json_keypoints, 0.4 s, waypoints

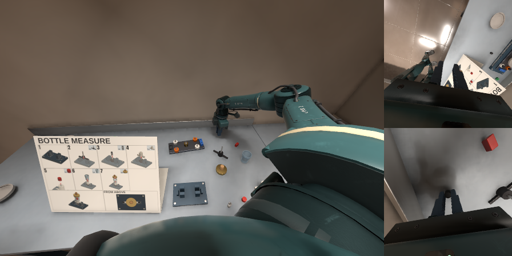R 475 -512 32, 0 -2 -100, -91 41 -1, 15. L 441 396 335, -1 0 -100, 93 -38 -1, 24. Base. Head -35 41. Camera 99 -49 571, 62 -43 -66, -57 -82 0
{"right": {"points": [475.3, -510.0, 152.2, 491.0, -519.0, 32.3, 459.3, -504.9, 32.1]}, "left": {"points": [442.0, 395.8, 455.4, 461.2, 387.6, 335.2, 420.7, 404.0, 335.5]}, "base": [0.0, 0.0, 0.000], "head": [-0.611, 0.717]}

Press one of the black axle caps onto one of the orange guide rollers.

{"right": {"points": [495.0, -447.4, 189.7, 506.1, -456.7, 69.7, 482.9, -441.3, 69.6]}, "left": {"points": [441.7, 396.3, 455.3, 461.0, 388.0, 335.2, 420.4, 404.5, 335.5]}, "base": [0.0, 0.1, 0.000]}
